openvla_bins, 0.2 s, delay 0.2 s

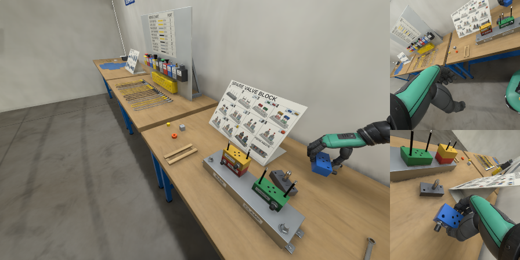R 488 119 524, -1 81 58, -86 -30 41, 41, tips 16 19 124, 21 75 125, 4 75 125, -13 74 122, -28 74 109. L -355 65 140, -2 81 58, -40 53 -75, 61, tips 15 -8 124, 21 -85 126, 4 -85 125, -13 -85 122, -27 -87 109. Base. Camera 501, 2 -81 -59

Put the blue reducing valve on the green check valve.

128 126 126 128 128 128 67 128 129 128 128 128 128 128 128 128 128 128 128 128 128 128 128 128 128 128 128 128 163 128 128 128 128 128 128 128 128 128 128 128 128 128 128 128 128 128 128
